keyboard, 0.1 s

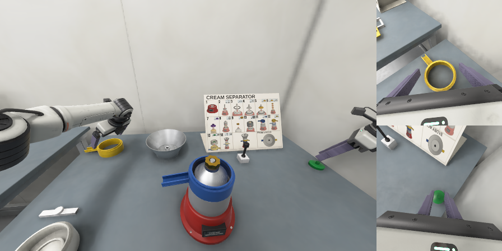R 579 365 420, -25 89 38, 84 0 55, 34. L -408 355 536, -60 74 31, 46 0 89, 128. Base. Camera 1208, 0 46 89, 100 0 0

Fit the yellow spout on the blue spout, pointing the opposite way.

L> f4
